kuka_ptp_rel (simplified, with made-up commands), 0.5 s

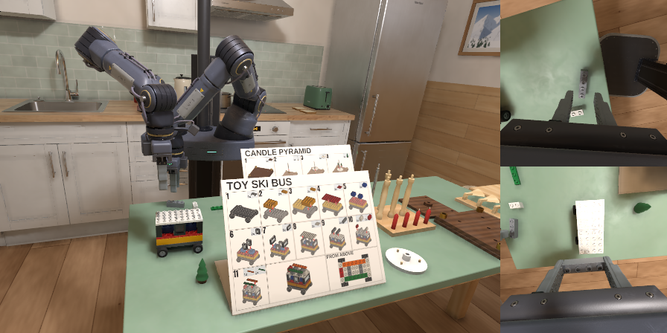R joints 1 61 36 76 -54 70 -57, 548 -42 967, 0 0 -100, 96 29 0, 63. L joints -21 68 23 111 -72 41 12, 310 -59 842, 0 1 -100, -100 2 0, 34. Torso joints 595. Base. Camera 1308 158 1298, -94 5 -34, 3 100 6

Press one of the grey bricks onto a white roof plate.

R: PTP_REL {A1 0.00, A2 -0.06, A3 0.03, A4 0.00, A5 0.04, A6 0.06, A7 -0.02}
R: GRIP(53.2)
L: PTP_REL {A1 0.03, A2 3.91, A3 -2.08, A4 -1.52, A5 -4.13, A6 -2.12, A7 2.31}
